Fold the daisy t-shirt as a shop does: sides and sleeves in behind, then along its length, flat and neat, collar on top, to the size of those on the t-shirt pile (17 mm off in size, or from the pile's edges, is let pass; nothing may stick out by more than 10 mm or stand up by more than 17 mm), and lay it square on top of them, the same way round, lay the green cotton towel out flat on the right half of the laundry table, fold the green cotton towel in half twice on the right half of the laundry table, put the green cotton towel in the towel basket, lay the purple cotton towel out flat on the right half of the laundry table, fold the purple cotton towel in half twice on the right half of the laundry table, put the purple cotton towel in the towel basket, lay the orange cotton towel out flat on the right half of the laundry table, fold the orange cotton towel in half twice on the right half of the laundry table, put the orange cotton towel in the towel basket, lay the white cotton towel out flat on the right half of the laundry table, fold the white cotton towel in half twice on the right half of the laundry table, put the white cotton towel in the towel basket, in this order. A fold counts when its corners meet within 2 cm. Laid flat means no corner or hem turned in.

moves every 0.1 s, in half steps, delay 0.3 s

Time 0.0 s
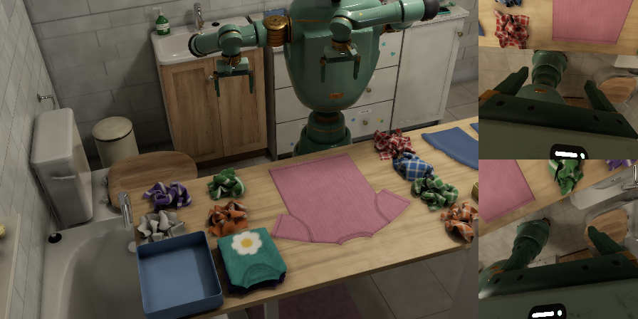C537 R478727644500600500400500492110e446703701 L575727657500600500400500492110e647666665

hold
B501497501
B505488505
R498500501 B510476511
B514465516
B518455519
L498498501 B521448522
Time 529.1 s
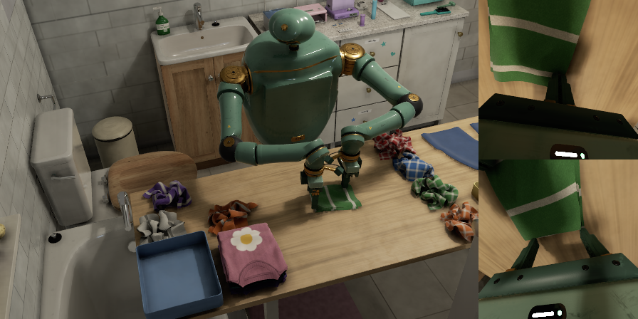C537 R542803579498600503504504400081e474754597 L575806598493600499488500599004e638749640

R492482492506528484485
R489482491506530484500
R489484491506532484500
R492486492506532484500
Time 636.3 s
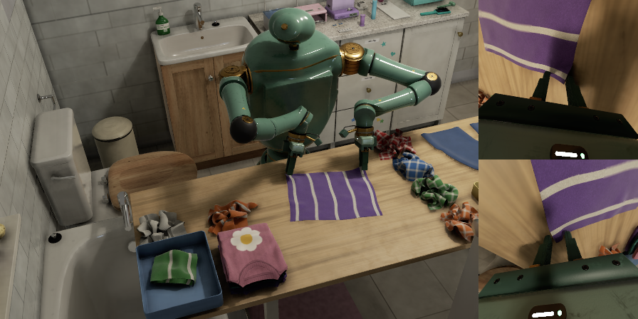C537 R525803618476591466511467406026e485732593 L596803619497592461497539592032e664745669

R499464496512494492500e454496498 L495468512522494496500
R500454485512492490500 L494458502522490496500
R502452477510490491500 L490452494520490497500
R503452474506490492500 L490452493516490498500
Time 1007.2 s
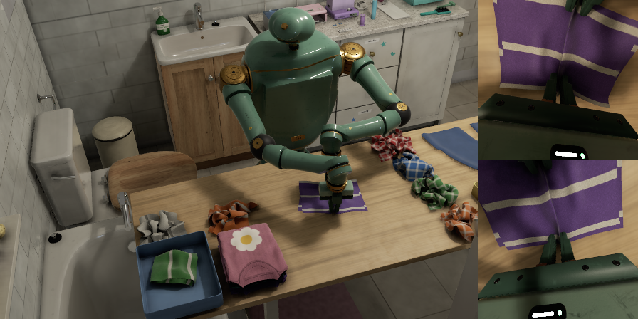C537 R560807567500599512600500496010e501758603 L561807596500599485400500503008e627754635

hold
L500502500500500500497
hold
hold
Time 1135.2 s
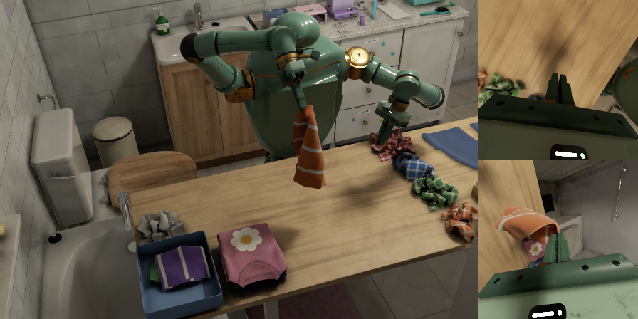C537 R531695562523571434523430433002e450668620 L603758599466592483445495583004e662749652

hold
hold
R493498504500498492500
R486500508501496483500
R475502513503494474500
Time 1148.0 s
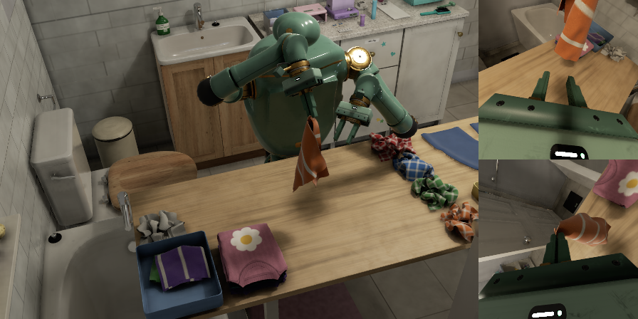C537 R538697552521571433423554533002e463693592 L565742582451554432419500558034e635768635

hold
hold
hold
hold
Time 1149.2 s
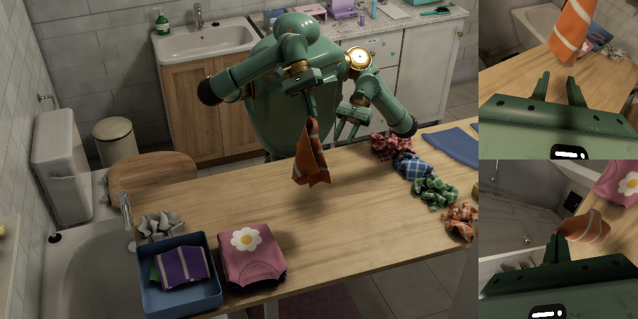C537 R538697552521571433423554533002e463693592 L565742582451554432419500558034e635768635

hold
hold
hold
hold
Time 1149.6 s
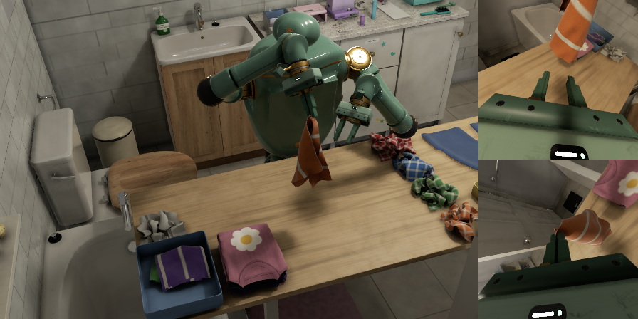C537 R538697552521571433423554533002e463693592 L565742582451554432419500558034e635768635

hold
hold
hold
hold
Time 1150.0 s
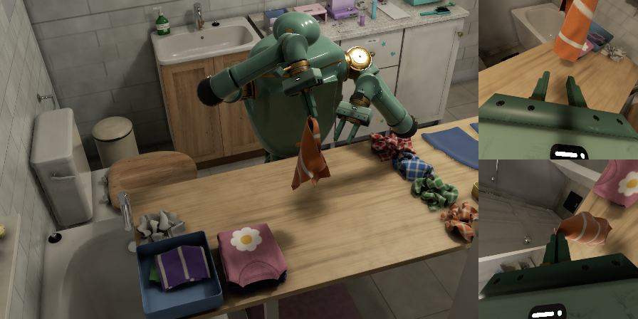C537 R538697552521571433423554533002e463693592 L565742582451554432419500558034e635768635

hold
hold
hold
hold
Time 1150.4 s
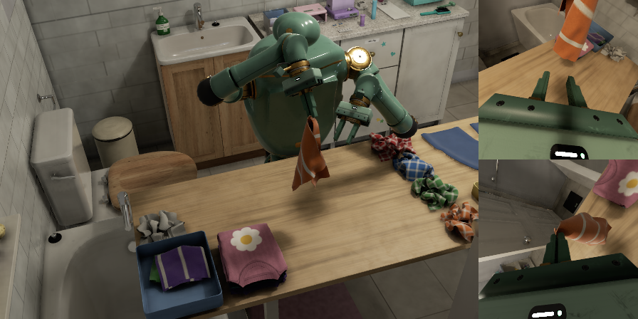C537 R538697552521571433423554533002e463693592 L565742582451554432419500558034e635768635

hold
hold
hold
hold
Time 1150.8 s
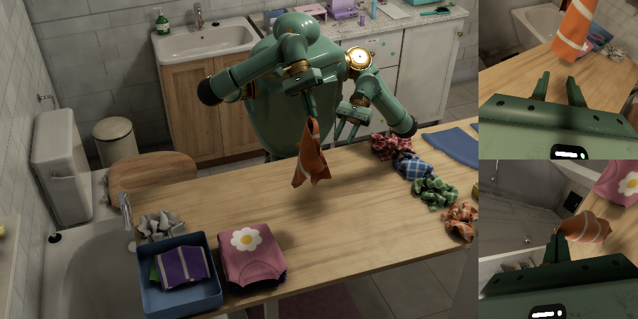C537 R538697552521571433423554533002e463693592 L565742582451554432419500558034e635768635

hold
hold
hold
hold
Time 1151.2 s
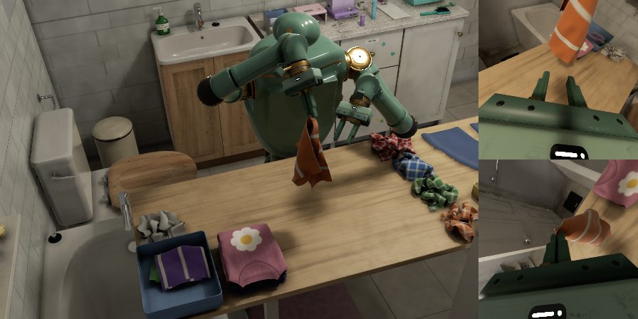C537 R538697552521571433423554533002e463693592 L565742582451554432419500558034e635768635

hold
hold
hold
hold
hold
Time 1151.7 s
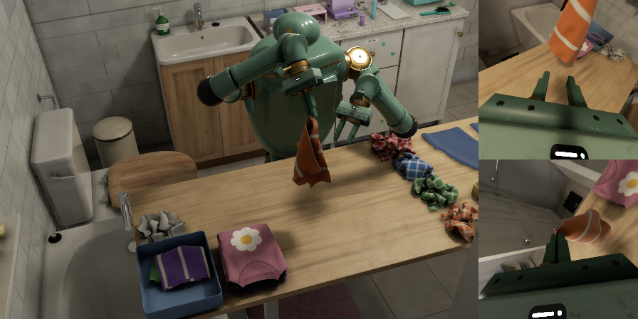C537 R538697552521571433423554533002e463693592 L565742582451554432419500558034e635768635

hold
hold
hold
hold
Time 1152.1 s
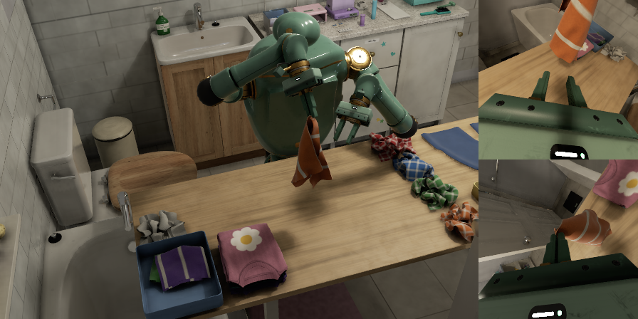C537 R538697552521571433423554533002e463693592 L565742582451554432419500558034e635768635

hold
hold
hold
hold
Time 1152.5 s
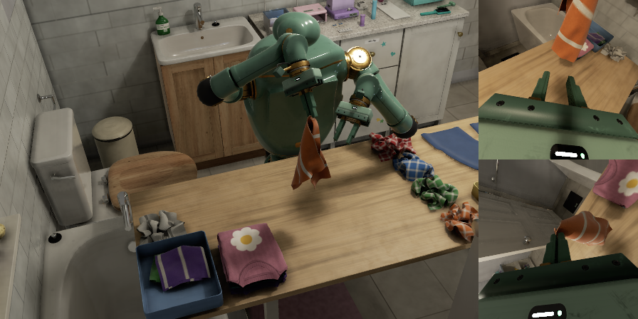C537 R538697552521571433423554533002e463693592 L565742582451554432419500558034e635768635

hold
hold
hold
hold
hold
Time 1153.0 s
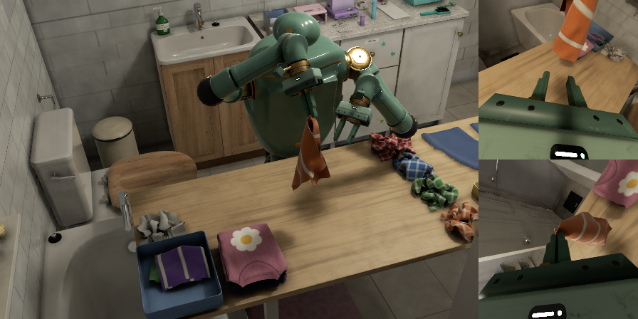C537 R538697552521571433423554533002e463693592 L565742582451554432419500558034e635768635

hold
hold
hold
hold
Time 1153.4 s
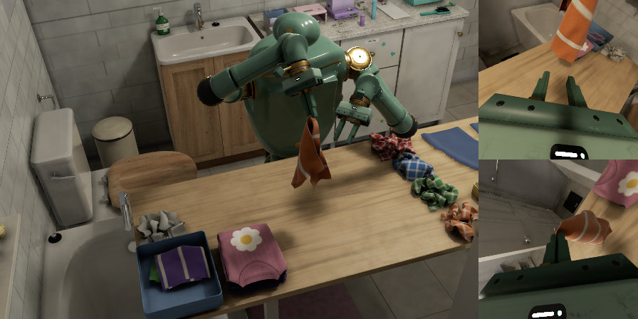C537 R538697552521571433423554533002e463693592 L565742582451554432419500558034e635768635

hold
hold
hold
hold
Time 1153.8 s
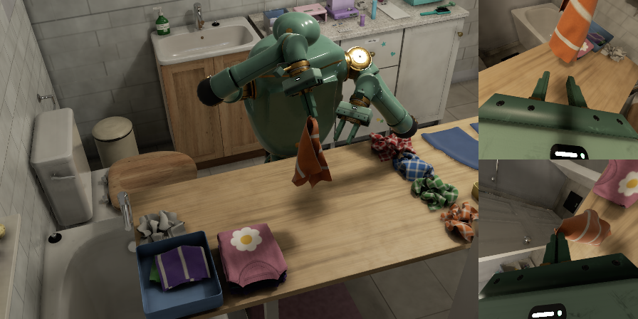C537 R538697552521571433423554533002e463693592 L565742582451554432419500558034e635768635

hold
hold
hold
hold
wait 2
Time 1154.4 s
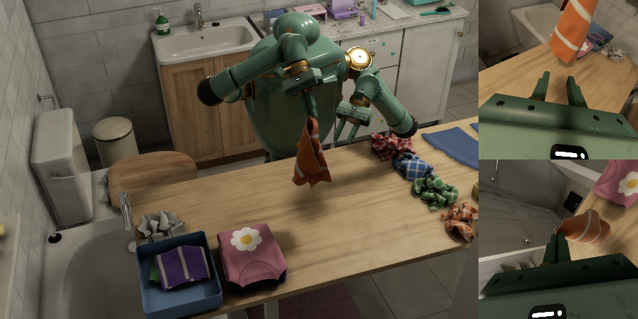C537 R538697552521571433423554533002e463693592 L565742582451554432419500558034e635768635

hold
hold
hold
hold
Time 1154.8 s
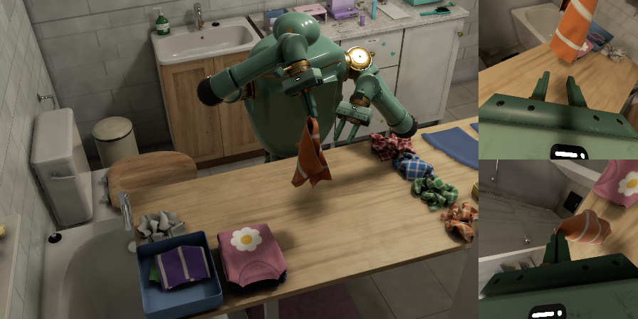C537 R538697552521571433423554533002e463693592 L565742582451554432419500558034e635768635

hold
hold
hold
hold
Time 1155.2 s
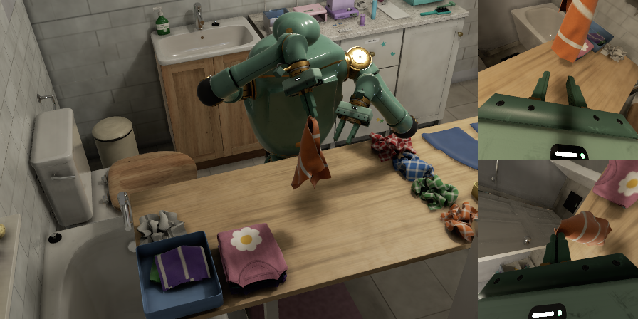C537 R538697552521571433423554533002e463693592 L565742582451554432419500558034e635768635

hold
hold
hold
hold
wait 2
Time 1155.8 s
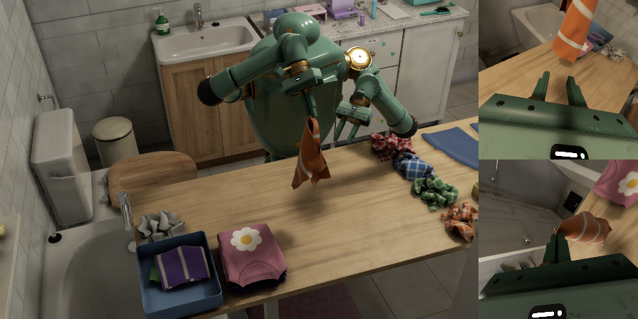C537 R538697552521571433423554533002e463693592 L565742582451554432419500558034e635768635

hold
hold
hold
hold
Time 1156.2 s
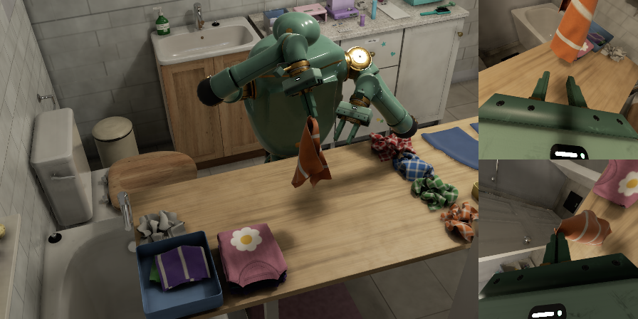C537 R538697552521571433423554533002e463693592 L565742582451554432419500558034e635768635

hold
hold
hold
hold
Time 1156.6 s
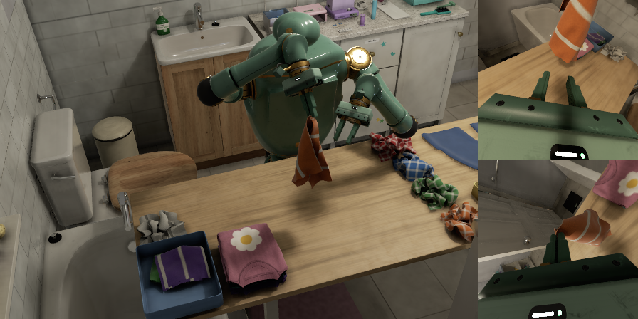C537 R538697552521571433423554533002e463693592 L565742582451554432419500558034e635768635

hold
hold
hold
hold
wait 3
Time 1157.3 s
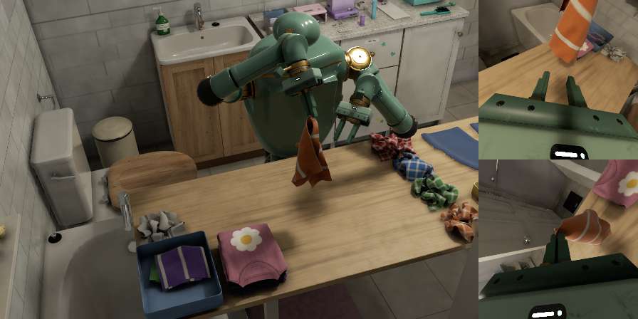C537 R538697552521571433423554533002e463693592 L565742582451554432419500558034e635768635

hold
hold
hold
hold
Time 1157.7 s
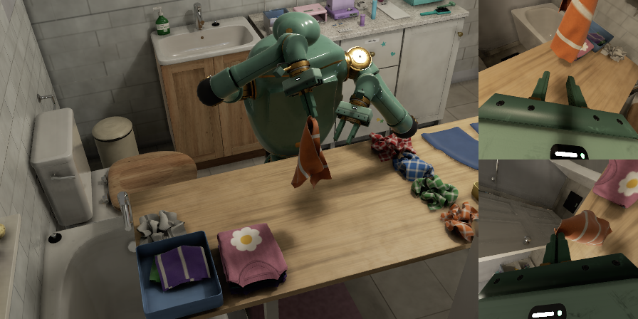C537 R538697552521571433423554533002e463693592 L565742582451554432419500558034e635768635

hold
hold
hold
hold
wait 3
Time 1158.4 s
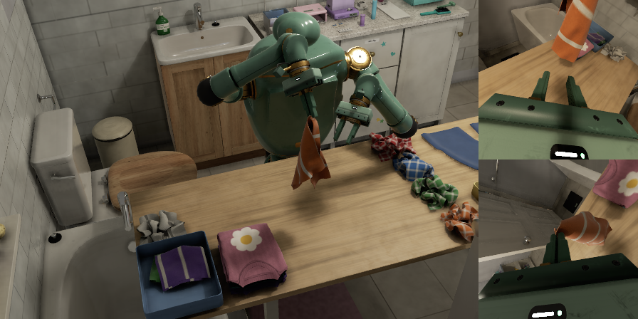C537 R538697552521571433423554533002e463693592 L565742582451554432419500558034e635768635

hold
hold
hold
hold
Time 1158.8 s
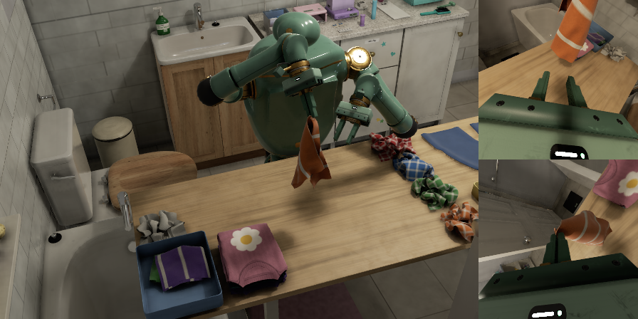C537 R538697552521571433423554533002e463693592 L565742582451554432419500558034e635768635

hold
hold
hold
hold
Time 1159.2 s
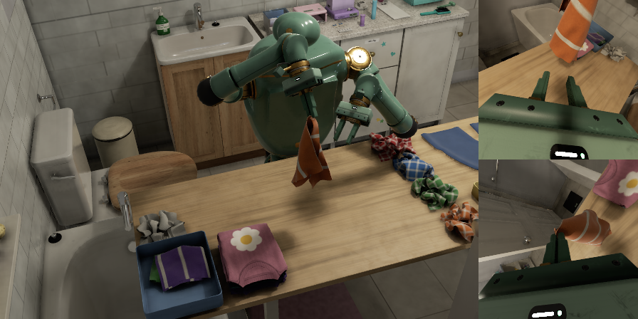C537 R538697552521571433423554533002e463693592 L565742582451554432419500558034e635768635

hold
hold
hold
hold
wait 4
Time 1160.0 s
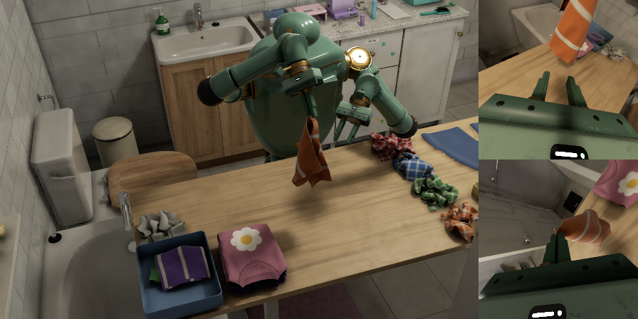C537 R538697552521571433423554533002e463693592 L565742582451554432419500558034e635768635

hold
hold
hold
hold
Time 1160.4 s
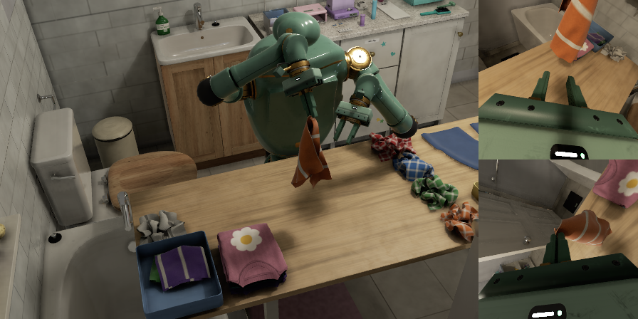C537 R538697552521571433423554533002e463693592 L565742582451554432419500558034e635768635

hold
hold
hold
hold
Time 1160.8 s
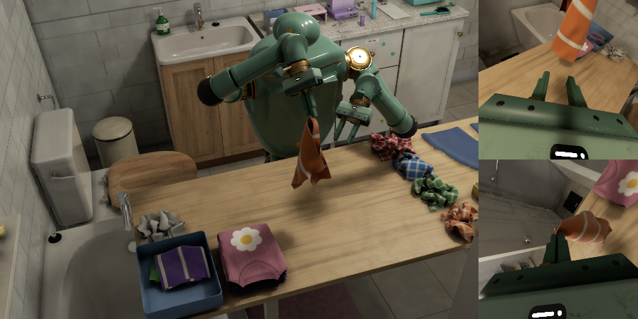C537 R538697552521571433423554533002e463693592 L565742582451554432419500558034e635768635

hold
hold
hold
hold
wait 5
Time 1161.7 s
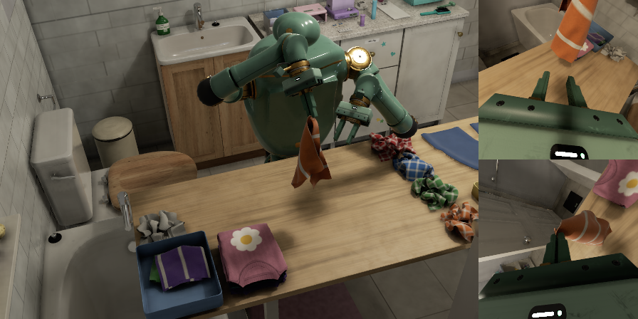C537 R538697552521571433423554533002e463693592 L565742582451554432419500558034e635768635

hold
hold
hold
hold
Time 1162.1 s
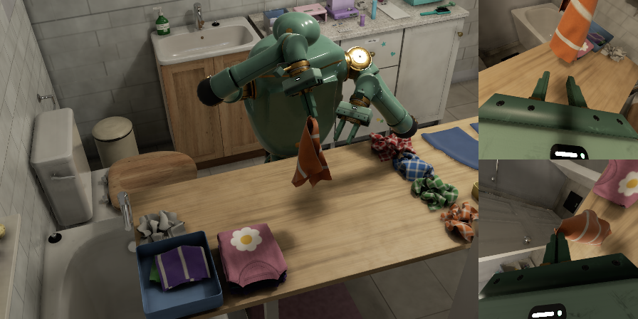C537 R538697552521571433423554533002e463693592 L565742582451554432419500558034e635768635

hold
hold
hold
hold
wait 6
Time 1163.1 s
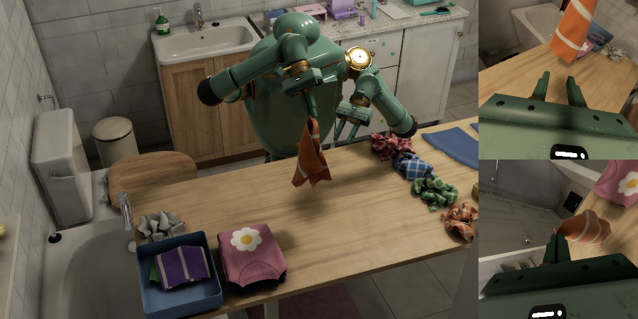C537 R538697552521571433423554533002e463693592 L565742582451554432419500558034e635768635

hold
hold
hold
hold
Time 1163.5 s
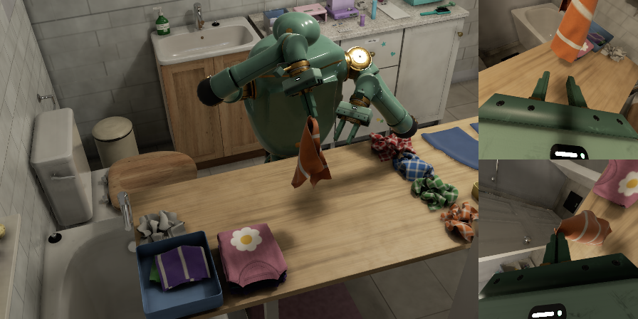C537 R538697552521571433423554533002e463693592 L565742582451554432419500558034e635768635

hold
hold
hold
hold
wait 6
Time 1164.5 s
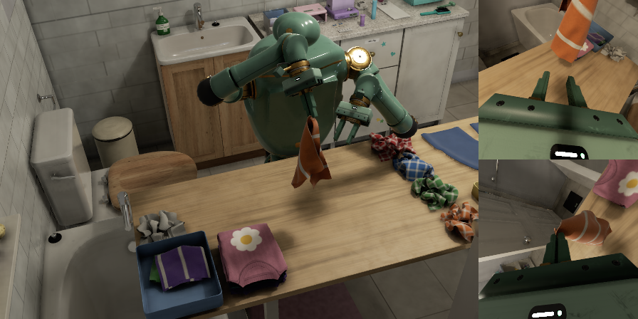C537 R538697552521571433423554533002e463693592 L565742582451554432419500558034e635768635

hold
hold
hold
hold
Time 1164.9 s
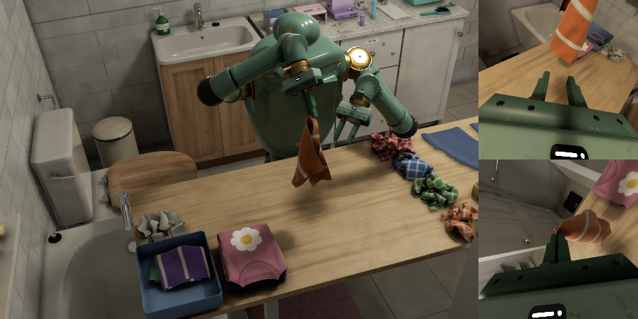C537 R538697552521571433423554533002e463693592 L565742582451554432419500558034e635768635

L499492490498504501494
L497482476494510502500
L496472462492514502500
L493468454490518503500
L490464451488520503500
L490464451487522504500e465500481
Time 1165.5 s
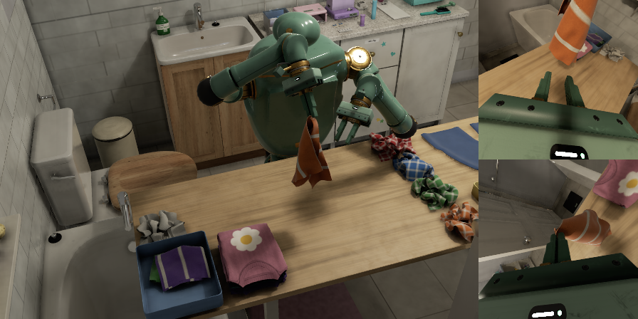C537 R538697552521571433423554533002e463693592 L565741579449553433421500561028e634768634

L488468449485524504500
L488476449485526504500
L486484450485524504500
L485492452487522504500
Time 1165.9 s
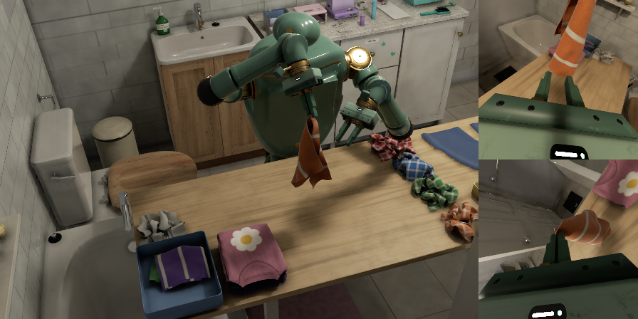C537 R538697552521571433423554533002e463693592 L563734569438547437431504572028e629767630

L484496457488516501500
L485498461490512501500
L483500463492510502500
L482500464494510502500e467492484
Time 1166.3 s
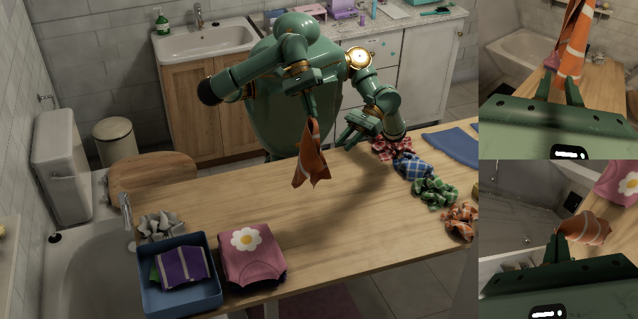C537 R538697552521571433423554533002e463693592 L560730558426539446445510583028e622766626

L478500465492512502500
L474502468492514502500
L475504476494508502500
L477504484
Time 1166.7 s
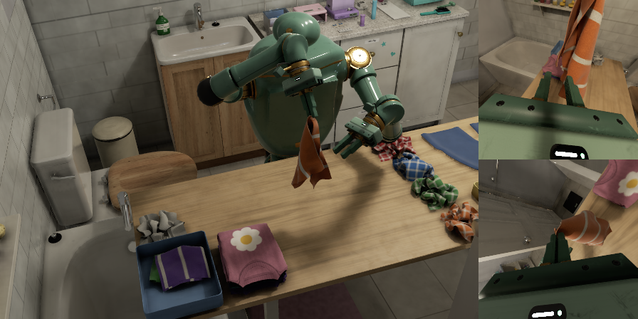C537 R538697552521571433423554533002e463693592 L557730549420535451452514587028e615764623

L476506488498500501500
L476506488
L483506490
L488506495
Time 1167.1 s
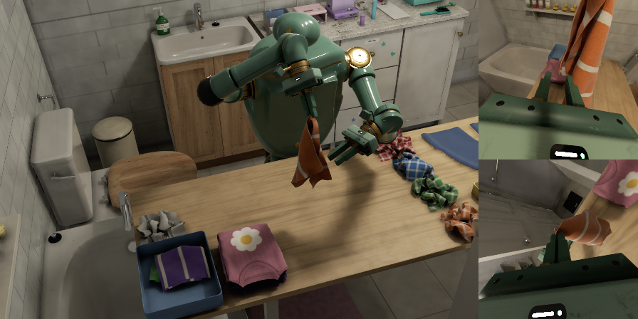C537 R538697552521571433423554533002e463693592 L551731543417533455458517589028e610762620

hold
hold
L499498502
hold
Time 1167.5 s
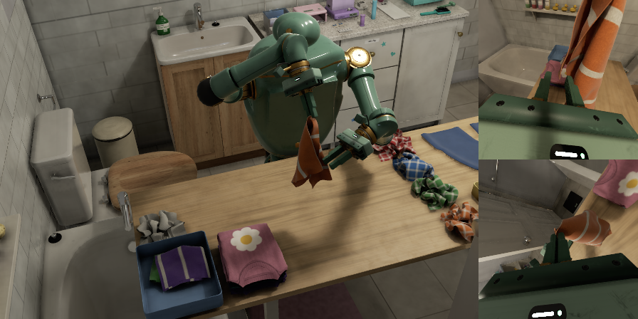C537 R538697552521571433423554533002e463693592 L547733541417532455459517589028e607762620

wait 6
L496502499
L491504496
L486506494
L481508493
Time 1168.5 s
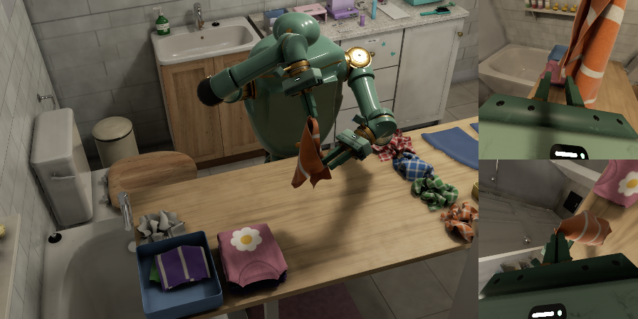C537 R538697552521571433423554533002e463693592 L547733541417532455458517589028e606762620

L477508492
L477506492
L481504493
L488502495
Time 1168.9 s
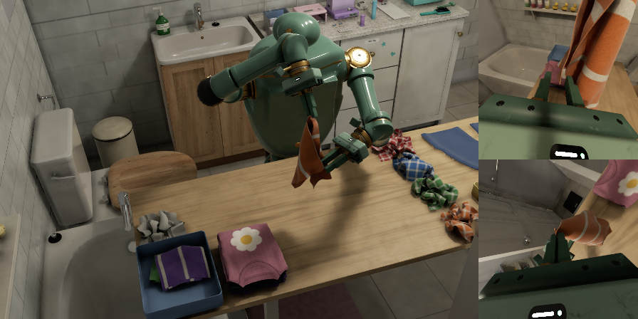C537 R538697552521571433423554533002e463693592 L543735540417532455459517589028e604762620

L495500497
hold
hold
hold
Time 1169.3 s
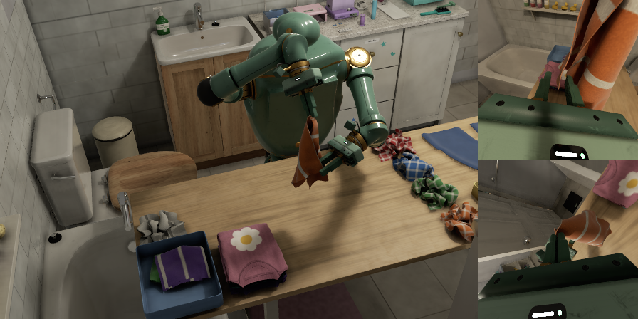C537 R538697552521571433423554533002e463693592 L540736538417532455459517589028e602761619

hold
hold
hold
hold
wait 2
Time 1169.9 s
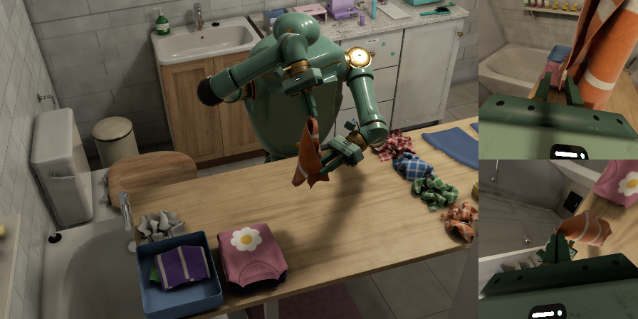C537 R538697552521571433423554533002e463693592 L540736538417532455458517589028e601761619

hold
hold
hold
hold
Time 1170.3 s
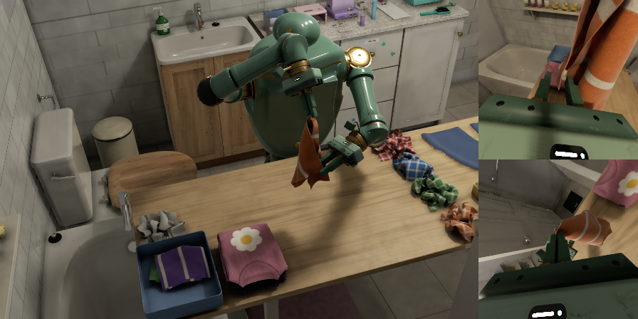C537 R538697552521571433423554533002e463693592 L540736538417532455458517589028e601761619

L501500502500500500495
hold
L499498502500500500495
L498498501
L498498501500500500495
hold
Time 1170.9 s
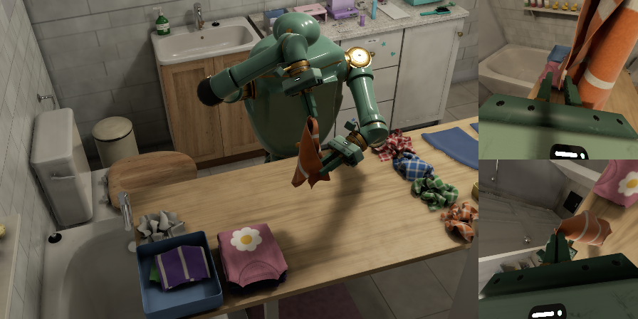C537 R538697552521571433423554533002e463693592 L540736538417532455458517589023e601761619

L501498502500500500496
hold
L501498502500500500497
hold
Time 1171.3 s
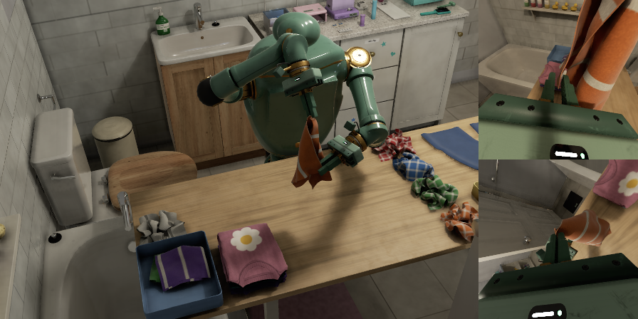C537 R538697552521571433423554533002e463693592 L540736538417532455458517589013e601761619

L501500502500500500497
hold
hold
L500498500499500498505
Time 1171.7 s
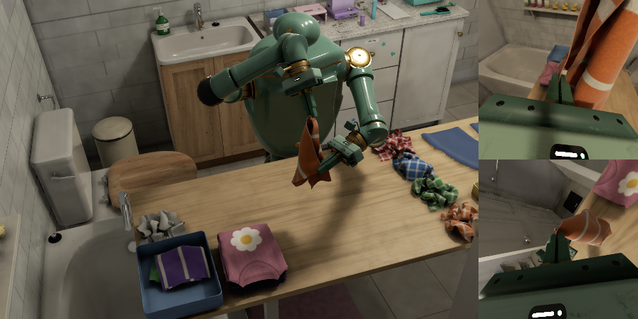C537 R538697552521571433423554533002e463693592 L540736538417532455458517589002e601761619

hold
L499498502500500500500
hold
hold
